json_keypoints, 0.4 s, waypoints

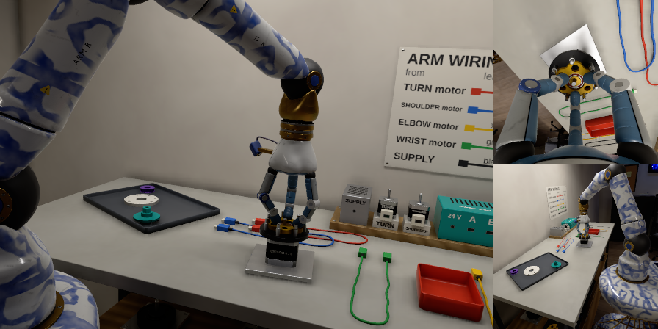R 289 -403 95, 0 2 -100, 31 -95 -2, 28, tips 0 -21 146, 20 11 146, -20 10 146. Base. Camera -427 -305 346, 98 -2 -21, -1 -100 6
{"arm": {"points": [289.0, -405.5, 215.0, 281.3, -380.7, 95.4, 296.0, -425.9, 94.5], "thumb": [0.0, -20.6, 145.8], "index": [19.6, 10.5, 146.3], "middle": [-20.0, 10.4, 146.0]}, "base": [0.0, 0.0, 0.000]}

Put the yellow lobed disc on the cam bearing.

{"arm": {"points": [289.0, -405.3, 211.4, 283.5, -387.6, 91.7, 293.7, -418.9, 91.1], "thumb": [0.0, -16.8, 144.4], "index": [12.6, 7.5, 143.3], "middle": [-13.0, 7.4, 144.0]}}
